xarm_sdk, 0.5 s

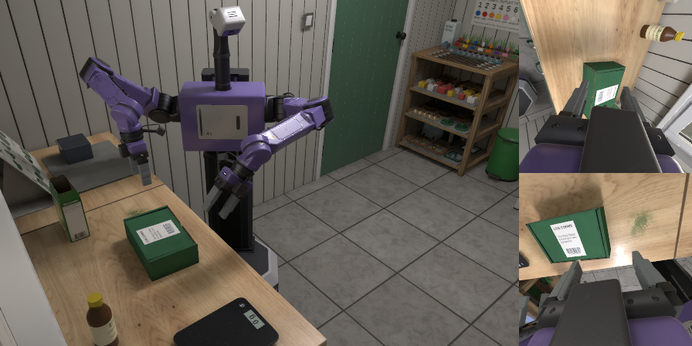R 507 -230 205, 11 9 -99, -84 -53 -14, 94. L 662 18 186, 35 -56 -75, 40 -64 66, 60. Base. Camera 1636 138 904, -85 0 -52, 0 100 1
right.set_servo_cartesian([507.3, -229.7, 204.6, -172.0, 1.2, -57.6])
right.set_gripper_position(850)
left.set_servo_cartesian([662.1, 17.6, 185.6, 138.8, 0.2, 32.1])
left.set_gripper_position(544)
base.move(0.0, 0.0, 0.0)

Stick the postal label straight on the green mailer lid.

right.set_servo_cartesian([494.6, -247.0, 213.6, -172.0, -0.2, -57.6])
left.set_servo_cartesian([676.3, 28.6, 199.7, 139.8, 0.0, 32.2])
